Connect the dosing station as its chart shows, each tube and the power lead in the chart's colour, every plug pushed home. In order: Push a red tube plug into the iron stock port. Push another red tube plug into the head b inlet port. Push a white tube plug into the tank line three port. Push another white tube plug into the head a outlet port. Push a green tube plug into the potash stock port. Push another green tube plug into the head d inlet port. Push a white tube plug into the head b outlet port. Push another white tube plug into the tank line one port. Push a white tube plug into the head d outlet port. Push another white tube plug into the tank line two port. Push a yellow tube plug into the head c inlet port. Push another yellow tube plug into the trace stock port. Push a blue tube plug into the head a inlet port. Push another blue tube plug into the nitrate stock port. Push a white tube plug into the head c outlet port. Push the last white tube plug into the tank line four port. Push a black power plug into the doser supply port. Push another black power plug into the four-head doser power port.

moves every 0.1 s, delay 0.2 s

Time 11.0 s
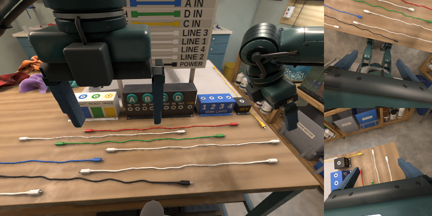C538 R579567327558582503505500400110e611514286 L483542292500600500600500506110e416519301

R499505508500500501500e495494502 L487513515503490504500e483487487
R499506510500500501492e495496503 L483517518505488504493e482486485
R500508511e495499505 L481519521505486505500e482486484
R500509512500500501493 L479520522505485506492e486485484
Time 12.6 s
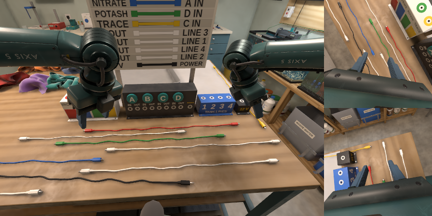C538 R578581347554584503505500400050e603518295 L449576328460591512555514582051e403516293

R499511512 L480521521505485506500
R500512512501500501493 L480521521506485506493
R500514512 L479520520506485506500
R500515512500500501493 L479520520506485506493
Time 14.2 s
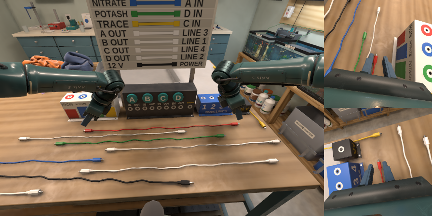C538 R578599361551586503506500400022e595528304 L426600352436577496495500600022e413531302

hold
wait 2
R499510500500499500500 L500511498500498500500
R499521500 L500521497501496500500
R499524500500499500500 L500524498500497500500
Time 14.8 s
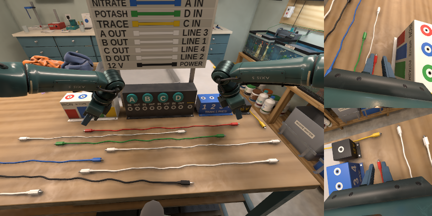C538 R577601361551586503506500400022e595529304 L426601351436577496493500600022e413532303

R500520500e497506503 L500520498500498500500
R500515500 L500516498
R500512500 L500512500
R500507500 L500507500
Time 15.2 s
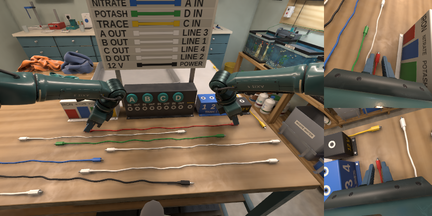C538 R577610361551586504507500400022e594532306 L426610350436577494490500599022e414537304

hold
hold
R500500500500499501478 L500500500500500500478
hold
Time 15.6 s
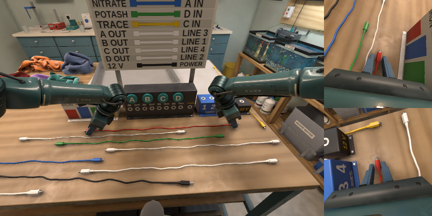C538 R577612361551586504507500400022e594533306 L426612350436577494490500599022e415538304

R500500500500500500500
hold
hold
hold
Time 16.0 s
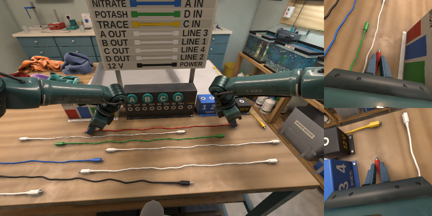C538 R577612361550587504508500400012e594533306 L426612350436577494490500599012e415538304

R496491500500498500500 L498491501501499498500
R491480500500496500500 L497480501503498496500
R486469499500494500500 L496470500505496495500
R482463498500491500500 L496464500506494493500
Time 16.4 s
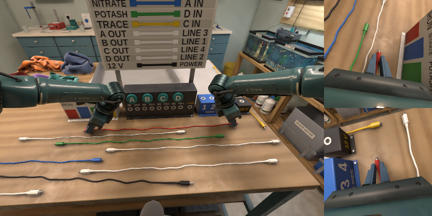C538 R575606361550586506512500401012e594531305 L425607351439579495488497599012e412535303

R476463496500489500500 L495463498508492491500
R472466493500487500500 L494467494509491489500
R471470491500486500500 L493472492510491489500
R471475490500486500500 L494477490510491489500
